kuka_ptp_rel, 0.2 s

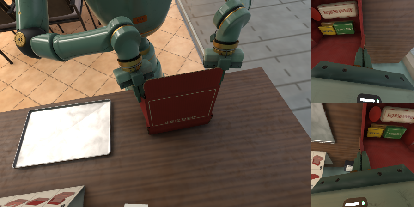R joints 47 25 -66 107 71 -115 94, 444 -91 1012, 34 0 -94, -16 99 -5, 2. L joints 34 30 -41 104 70 -109 53, 480 178 1012, 33 -10 -94, 42 91 5, 2. Torso joints 487. Base. Camera 750 -112 1482, -49 11 -86, 31 95 -5

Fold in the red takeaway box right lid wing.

R: PTP_REL {A1 -0.27, A2 -1.58, A3 0.13, A4 -0.67, A5 0.17, A6 -2.72, A7 7.09}
R: GRIP(4.4)
L: PTP_REL {A1 -0.45, A2 -1.15, A3 0.01, A4 0.51, A5 -1.08, A6 -1.70, A7 6.93}
L: GRIP(4.1)
